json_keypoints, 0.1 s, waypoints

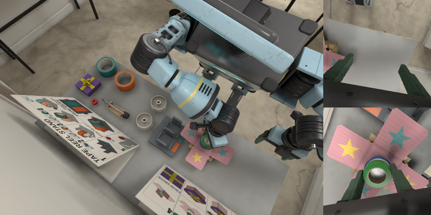R 414 81 886, 10 0 -100, -72 -69 -7, 52. L 335 283 952, 0 0 -100, 2 100 0, 94. Base. Camera 682 40 1644, -34 -24 -91, -56 83 -1
{"right": {"points": [402.5, 81.2, 1005.3, 439.6, 106.0, 888.3, 388.2, 56.1, 883.5]}, "left": {"points": [335.3, 282.8, 1072.3, 336.2, 339.6, 952.3, 334.1, 225.9, 952.3]}, "base": [0.0, 0.0, 0.000]}

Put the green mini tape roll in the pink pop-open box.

{"right": {"points": [403.4, 82.9, 985.5, 434.9, 104.3, 867.6, 390.8, 61.2, 864.2]}, "left": {"points": [335.4, 284.1, 1071.4, 336.4, 340.7, 951.3, 334.4, 226.9, 951.6]}, "base": [0.2, 0.3, 0.000]}
